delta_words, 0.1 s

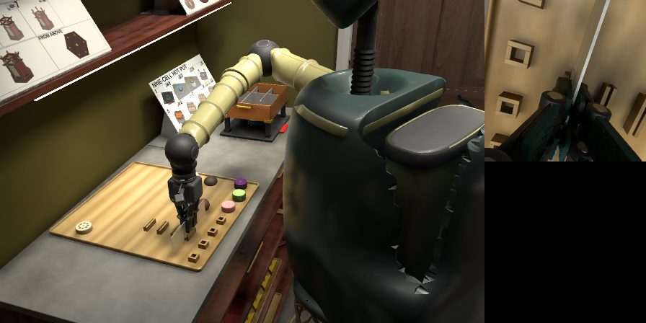R -174 776 1086, 0 100 0, -93 0 37, 2. Base. Camera 828, -1 47 88, 100 3 0

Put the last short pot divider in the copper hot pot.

R right 3 up 29 away 7 cw 1 close 2 B500500500
